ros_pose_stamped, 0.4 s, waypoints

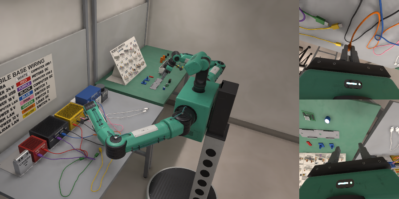R 436 -466 174, 39 13 -91, -32 95 0, 60. L 517 322 85, -39 -13 -91, 31 -95 0, 10. Base. Camera -150 1436 1178, 29 -80 -53, -92 -39 9
right_pose: {position: {x: 0.4357, y: -0.4655, z: 0.1741}, orientation: {x: -0.160, y: 0.965, z: 0.034, w: 0.206}}
right_gripper: {position: 0.0603}
left_pose: {position: {x: 0.5171, y: 0.3225, z: 0.0848}, orientation: {x: 0.965, y: 0.155, z: -0.208, w: 0.032}}
left_gripper: {position: 0.0103}
base: {forward: 0.0000, left: 0.0000, turn_left: 0.000}

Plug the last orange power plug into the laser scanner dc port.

right_pose: {position: {x: 0.4351, y: -0.4647, z: 0.1746}, orientation: {x: -0.158, y: 0.965, z: 0.032, w: 0.206}}
left_pose: {position: {x: 0.5444, y: 0.2580, z: 0.1548}, orientation: {x: 0.885, y: 0.413, z: -0.193, w: 0.092}}
left_gripper: {position: 0.0003}
base: {forward: 0.0000, left: -0.0003, turn_left: 0.000}
